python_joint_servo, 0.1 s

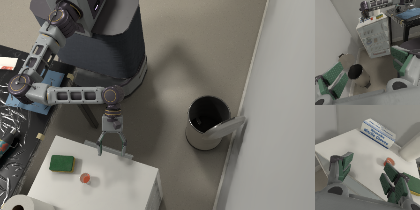R joints 101 96 -92 110 -146 95 74, 473 -735 837, 20 -82 -53, -94 -32 13, 80. L joints 29 34 -4 137 -85 83 -18, 406 75 895, 17 -90 -41, -99 -15 -8, 112. Torso joints 27. Camera 810 -1000 2119, -16 37 -92, 95 32 -4
right.servo_j([1.759, 1.682, -1.597, 1.925, -2.549, 1.657, 1.287])
right.gripper.move(0.080)
left.servo_j([0.509, 0.601, -0.070, 2.393, -1.484, 1.451, -0.316])
left.gripper.move(0.112)
torso.move(0.027)

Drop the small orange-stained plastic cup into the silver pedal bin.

right.servo_j([1.803, 1.735, -1.597, 1.882, -2.543, 1.686, 1.313])
left.servo_j([0.507, 0.600, -0.070, 2.393, -1.486, 1.452, -0.317])
